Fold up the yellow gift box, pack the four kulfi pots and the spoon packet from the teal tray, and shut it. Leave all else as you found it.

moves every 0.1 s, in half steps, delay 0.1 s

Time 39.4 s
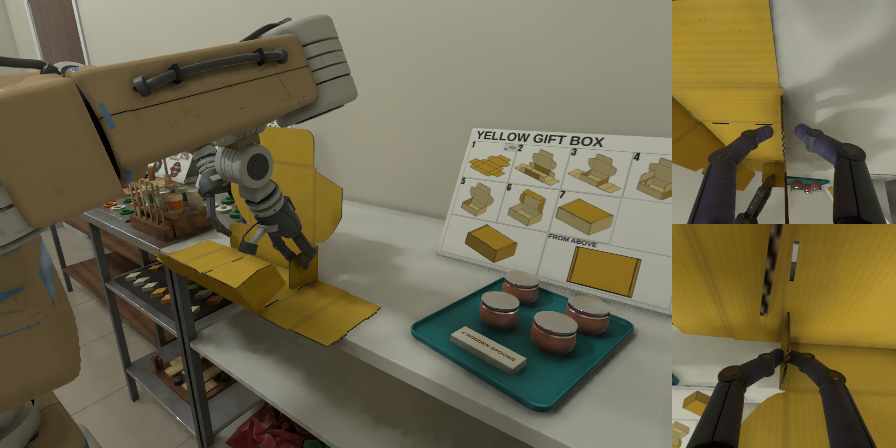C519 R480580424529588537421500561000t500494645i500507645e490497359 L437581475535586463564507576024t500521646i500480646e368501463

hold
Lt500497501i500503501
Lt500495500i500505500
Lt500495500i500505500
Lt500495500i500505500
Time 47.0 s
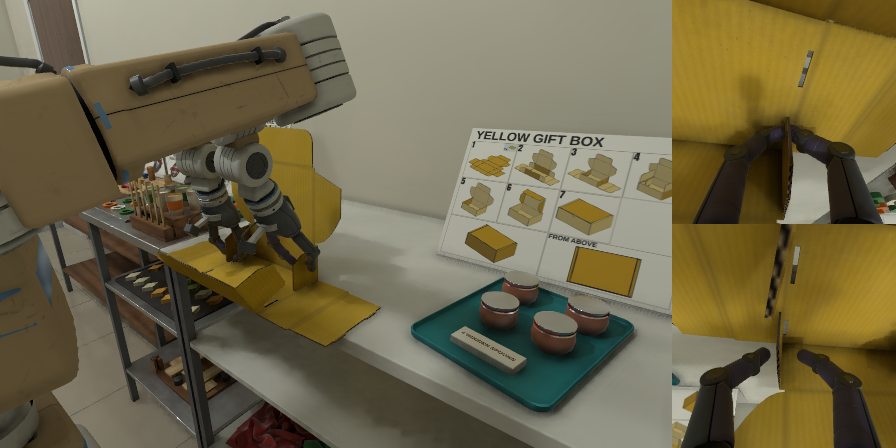C519 R479579423529589537421500561030t500476646i500523647e490497359 L441590456511596526411498546000t500509644i500496644e386502450

R480432462505504504500t500498500i500502500e494422473
R494452452511508512500
R508482448517514520500t500497500i500504500
R519498445521516524500
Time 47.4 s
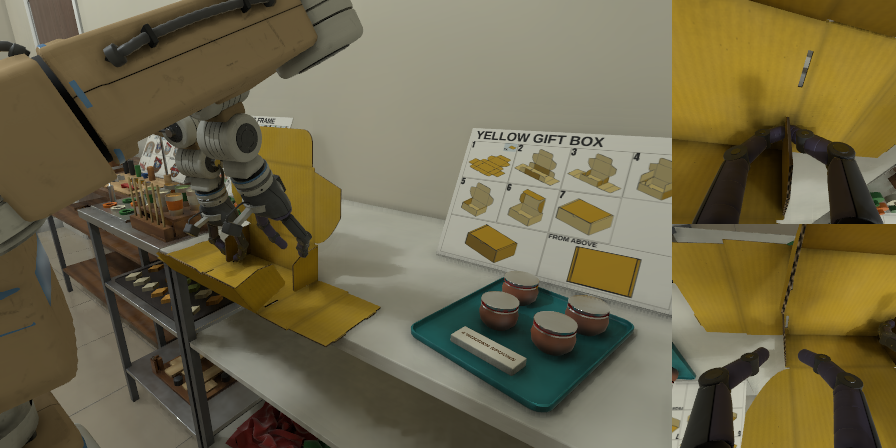C519 R477569415525588541423493564034t500474646i500525647e491485353 L441590456511596526411498546000t500509644i500496644e386502450

R519502445524516524500t500497500i500504500
R518504446524516524500
R517506444524516524500t500496500i500504500
R518504446524516524500
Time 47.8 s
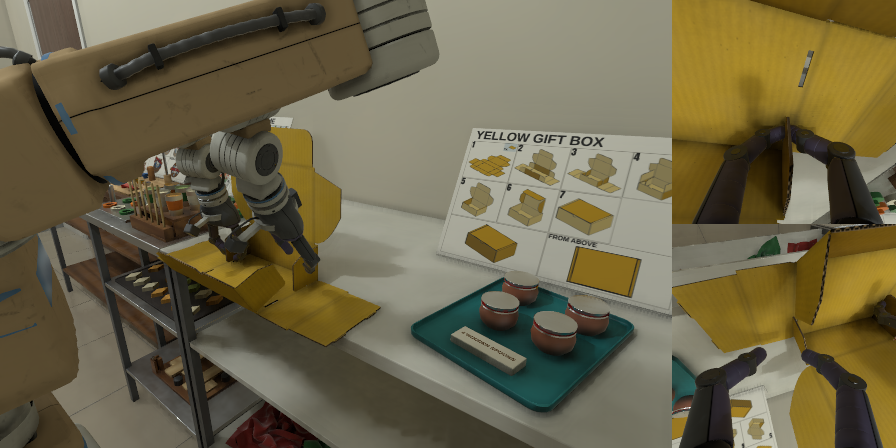C519 R481569404516583553435468569041t500471646i500529647e505490335 L441590456511596526411498546000t500509644i500497644e386502450

R518504446524516524500t500496500i500503500
R516504448523516525500t500498500
R512506450522516527500t500498500i500502500
R505512454516516530500
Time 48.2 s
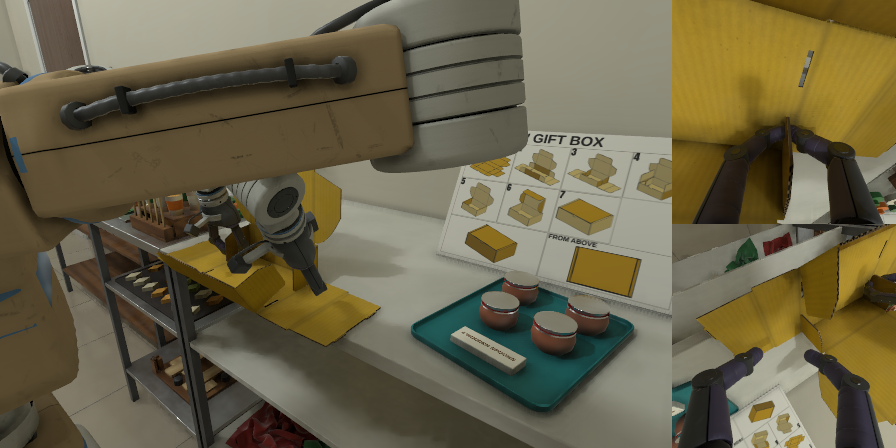C519 R485570393509575565451446569048t500467646i500532647e513500311 L441590456511596526411498546000t500509644i500497644e386502450

R499516462509514532500
R494522471505512536500
R491524476503510537500
R491524476501510535500
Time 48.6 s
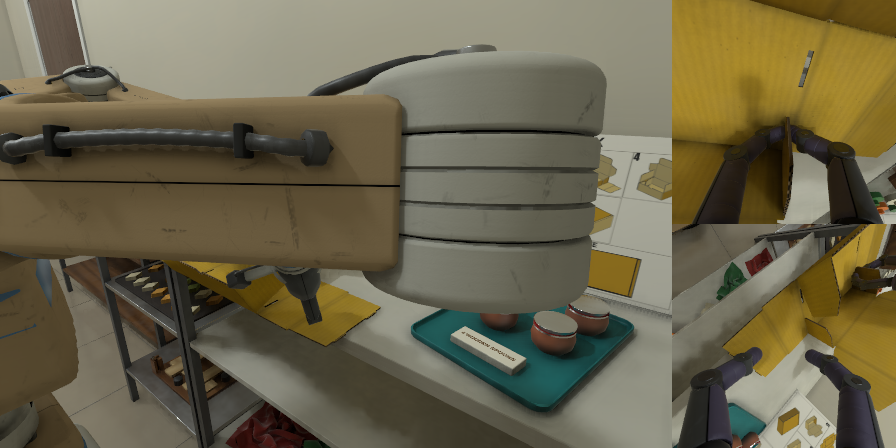C519 R485575386498572570474432569050t500466646i500533647e512510290 L441590456511596526411498546000t500509644i500497644e386502450

R491524476501510535500
R490524475503510537500
R490524475503510537500
R491524474501512535500
